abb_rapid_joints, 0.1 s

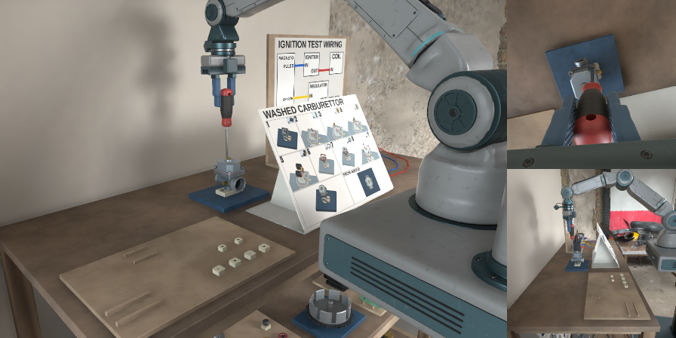R joints 7 47 22 63 -16 74 14, 698 49 260, -1 0 -100, -1 -100 0, 31. Torso joints 614. Base. Camera -223 633 407, 77 -57 -30, -60 -80 0
MoveAbsJ [6.8,46.7,21.8,62.7,-16.1,73.7,13.9], vmax, fine, tool0;
g_MoveTo 31.0;
Set_torso [613.6];
Set_base [0.0,0.0,0.0];

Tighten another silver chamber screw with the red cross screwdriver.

MoveAbsJ [8.8,47.3,27.1,63.0,-20.6,74.5,-11.8], vmax, fine, tool0;
g_MoveTo 21.7;
